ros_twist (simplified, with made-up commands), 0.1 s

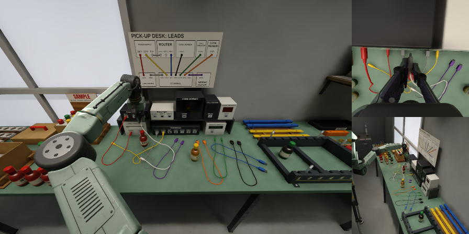R 846 214 178, 22 1 -98, 4 -100 0, 11. Base. Head 0 33. Camera 245 0 580, 84 0 -54, 0 -100 0

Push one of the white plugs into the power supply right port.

twist: {linear: {x: 0.051, y: -0.001, z: 0.008}, angular: {x: 0.00, y: 0.00, z: 0.00}}
gripper: {position: 0.000}
cmd_vel: {linear: {x: 0.000, y: 0.000}, angular: {z: 0.00}}
head: {pan: 0.00, tilt: 0.00}
